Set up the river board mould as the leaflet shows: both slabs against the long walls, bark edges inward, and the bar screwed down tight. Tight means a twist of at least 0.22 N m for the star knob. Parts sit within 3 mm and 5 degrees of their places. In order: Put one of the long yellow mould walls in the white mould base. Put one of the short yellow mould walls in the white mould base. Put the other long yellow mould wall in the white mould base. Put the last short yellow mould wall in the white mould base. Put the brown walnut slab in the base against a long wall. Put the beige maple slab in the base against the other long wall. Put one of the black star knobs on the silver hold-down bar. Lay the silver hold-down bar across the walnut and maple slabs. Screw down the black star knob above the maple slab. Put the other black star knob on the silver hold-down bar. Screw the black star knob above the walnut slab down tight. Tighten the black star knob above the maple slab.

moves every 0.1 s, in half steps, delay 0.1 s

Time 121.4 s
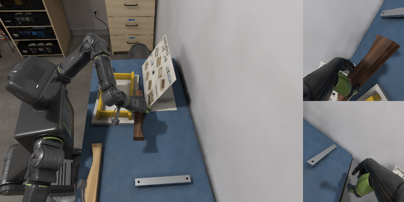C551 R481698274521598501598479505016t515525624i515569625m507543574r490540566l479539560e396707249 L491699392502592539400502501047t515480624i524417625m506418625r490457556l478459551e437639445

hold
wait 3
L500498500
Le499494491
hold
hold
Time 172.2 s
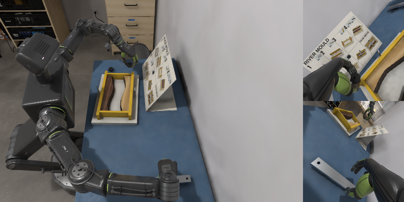C551 R521715318517599501494500600049t515514625i524579626m507579625r490540566l479540559e446675304 L473699485500600500403500526030t515475624i524431626m506430625r490458556l478458551e397672543

R494540502m500501500
R494546502
R494546502
R496540501
R497522502
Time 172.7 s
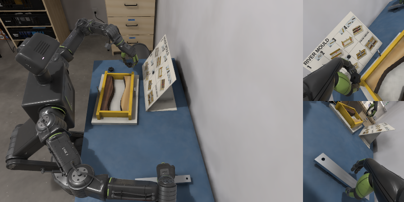C551 R520727318517599501493500600051t515514625i524580626m507580625r490540566l479540559e444680302 L473699485500600500403500526030t515475624i524431626m506430625r490458556l478458551e397672543

hold
hold
hold
R497508500t500504500i499498500m500499500
R499516498t500508499i499496500m499496500r500501498l500500499
R500512500t500503500i500498500m500499500r499500500l500499500
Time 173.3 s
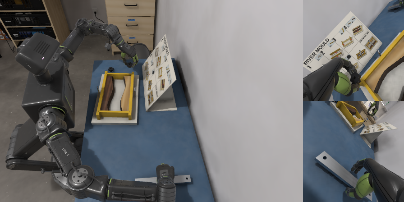C551 R520729318517599501494500600051t515514625i524580626m507580625r490540566l479540559e444681302 L473699485500600500403500526030t515475624i524431626m506430625r490458556l478458551e397672543

Rt500498500m500499500r500500501
hold
hold
R498496501502500499500t500505500i500494500m500495500
R500494503
